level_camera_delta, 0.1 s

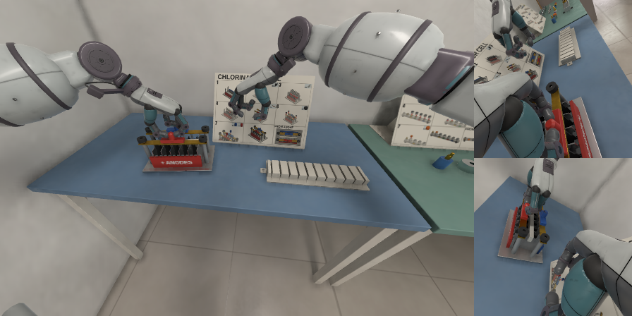R 43 258 521, 0 100 -1, -92 1 40, 20, tips 25 31 134, 26 87 135, 9 54 93. L -225 301 468, 0 100 0, -97 0 -23, 5, tips 25 -39 133, 27 -73 135, 9 -55 78. Camera 431, 0 65 76, 100 0 0

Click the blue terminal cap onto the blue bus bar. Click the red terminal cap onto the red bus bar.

R500500500t500500500i500500500m500500500 L500500500500500500495t501498499i501504499m500501501
